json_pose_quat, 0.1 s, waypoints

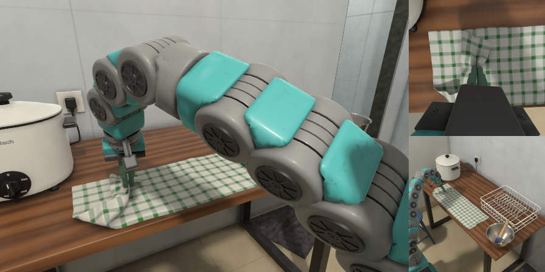R 594 287 41, 38 -3 -93, -13 -99 -2, 2. Camera 61 345 341, 84 -42 -34, -45 -89 -1
{"arm": {"position": [0.594, 0.287, 0.041], "rotation": [0.002, 0.979, -0.064, 0.192], "gripper": 0.002}}

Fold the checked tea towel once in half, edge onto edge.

{"arm": {"position": [0.595, 0.308, 0.060], "rotation": [0.002, 0.980, -0.062, 0.191], "gripper": 0.005}}
